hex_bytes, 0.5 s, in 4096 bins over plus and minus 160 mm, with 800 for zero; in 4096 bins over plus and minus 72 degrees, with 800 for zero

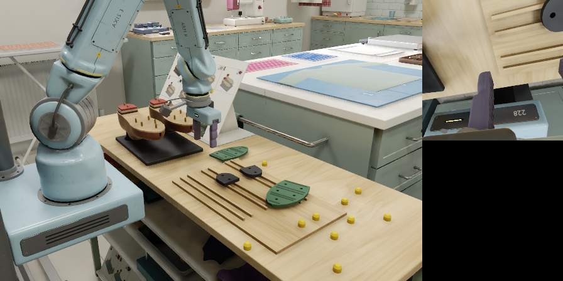R -38 380 989, 0 100 0, 60 0 -80, 61. Base. Camera 1258, 0 37 93, 100 1 0

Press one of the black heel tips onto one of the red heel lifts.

862B30AB68087FB7FC27F800800800
